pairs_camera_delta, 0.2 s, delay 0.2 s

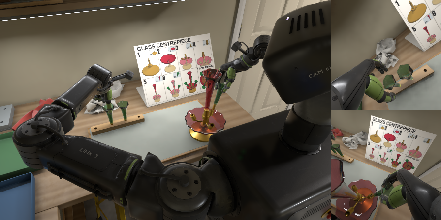R 229 -90 912, -29 90 32, -41 -42 81, 19, tips 14 28 124, 23 62 125, 6 63 125, -11 43 56, -22 42 51. L -236 -20 909, 0 77 63, 38 59 -72, 66, tips 15 -6 125, 24 -87 125, 6 -88 125, -10 -40 66, -21 -39 60. Base. Camera 700, 0 -77 -63

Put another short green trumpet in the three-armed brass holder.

R: position x=-4 y=+11 z=+2 grip=-15 thumb thumb_x=+0 thumb_y=+12 thumb_z=-3 index index_x=-1 index_y=-8 index_z=-3 middle middle_x=+0 middle_y=-8 middle_z=-4 ring ring_x=+0 ring_y=+0 ring_z=+0 little little_x=+1 little_y=-1 little_z=+1 | L: position x=+0 y=+23 z=+19 grip=-25 thumb thumb_x=+0 thumb_y=-12 thumb_z=+0 index index_x=+0 index_y=+16 index_z=+0 middle middle_x=+0 middle_y=+16 middle_z=+0 ring ring_x=+0 ring_y=+0 ring_z=+0 little little_x=+0 little_y=-1 little_z=-1 | base forward=+0 left=+0 turn_left=+0.0
